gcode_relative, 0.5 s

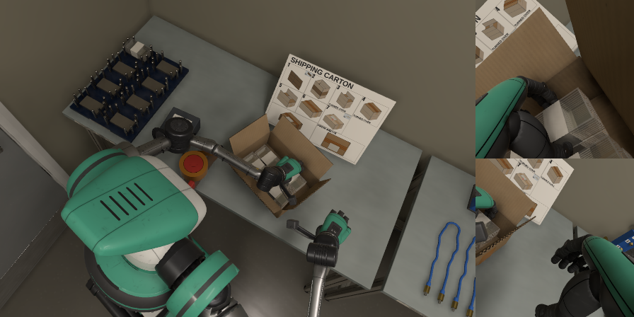R 431 -333 1059, 14 2 -99, 99 8 14, 62, tips 15 8 125, 21 86 125, 4 86 126, -13 86 122, -27 88 109. L 563 -133 891, 21 -2 -98, -97 9 -21, 51, tips 15 -13 124, 23 -79 125, 7 -79 125, -10 -42 56, -22 -42 51. Base. Camera -2 -267 2122, 35 24 -91, 69 -72 8

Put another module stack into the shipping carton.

T1 G91 G1 X0.0 Y0.0 Z0.0 A0.0 B0.0 C0.0 S62.5
T2 G91 G1 X0.0 Y0.0 Z0.0 A0.0 B0.0 C0.0 S57.5
T2 M100 (thumb) -1.1 21.3 2.4
T2 M100 (index) 0.9 -13.0 1.0
T2 M100 (middle) 0.1 -13.6 2.2
